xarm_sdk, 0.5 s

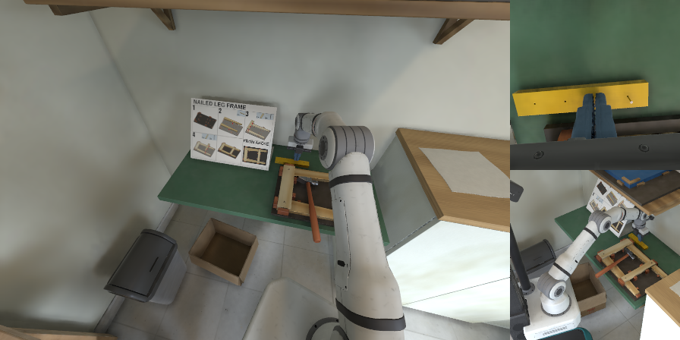R 694 338 862, 10 3 -99, 28 -96 0, 2. Base. Head 29 47. Camera -7 189 1508, 60 33 -73, 49 -87 0
arm.set_servo_cartesian([694.4, 337.6, 862.3, -180.0, -5.8, 16.3])
arm.set_gripper_position(13)
base.move(0.0, 0.0, 0.0)
head.move(29.0, 47.0)

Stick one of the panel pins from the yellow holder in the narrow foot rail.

arm.set_servo_cartesian([694.3, 337.4, 874.3, -180.0, -5.8, 16.3])
arm.set_gripper_position(0)
head.move(29.2, 47.0)
